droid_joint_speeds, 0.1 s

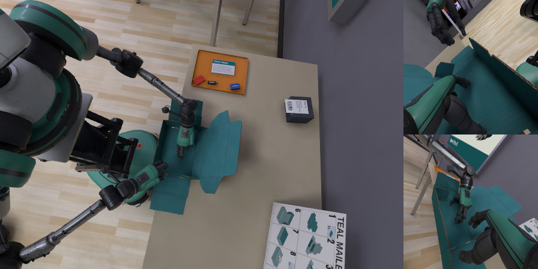R joints 1 57 -28 130 46 -37 0, 375 -104 896, 20 21 -96, 65 70 29, 63, tips 15 8 125, 24 86 125, 7 85 125, -10 40 66, -22 38 60. L joints 30 23 -37 82 68 -73 -66, 449 61 795, 1 -3 -100, 1 100 -3, 96, tips 15 12 122, 24 -106 124, 6 -107 125, -10 -40 66, -21 -39 60. Torso joints 317. Base. Camera 538 -208 1756, -1 33 -94, 98 17 5

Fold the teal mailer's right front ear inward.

[-0.09, 0.57, -0.46, -0.12, 0.81, 0.89, -1.03, 0.35, 0.000, 0.000, 0.000, 0.000, 0.000, 0.000, 0.000, 0.000, 0.000, 0.000, 0.000, 0.000, 0.000, 0.000, 0.000, 0.00, 0.00, 0.00, 0.00, 0.00, 0.00, 0.00, 0.08, 0.000, 0.000, 0.000, 0.000, 0.000, 0.000, 0.000, 0.000, 0.000, 0.000, 0.000, 0.000, 0.000, 0.000, 0.000, 0.000, 0.000, 0.000, 0.00]
